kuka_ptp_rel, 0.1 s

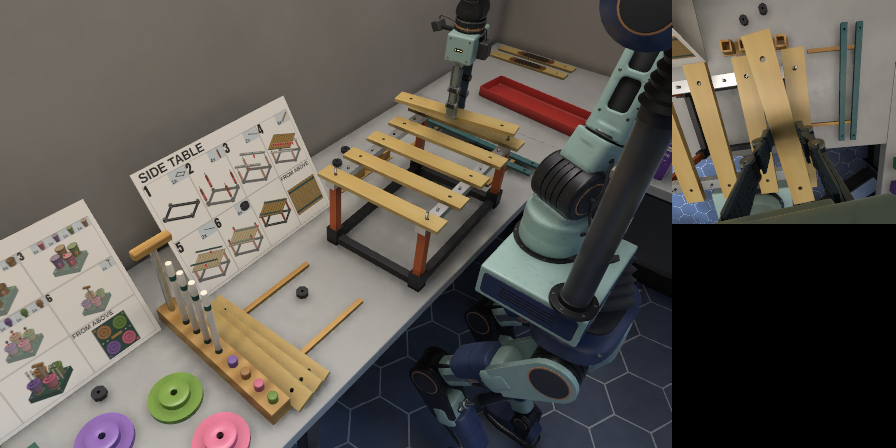R joints 112 26 114 114 -25 78 0, 353 -104 259, 1 -1 -100, 17 -99 1, 40. Torso joints 275. Base. Camera -172 908 880, 49 -55 -67, -75 -67 0

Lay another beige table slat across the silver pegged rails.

PTP_REL {A1 0.73, A2 -0.05, A3 0.68, A4 1.35, A5 -0.20, A6 -0.90, A7 1.66}
GRIP(30.5)
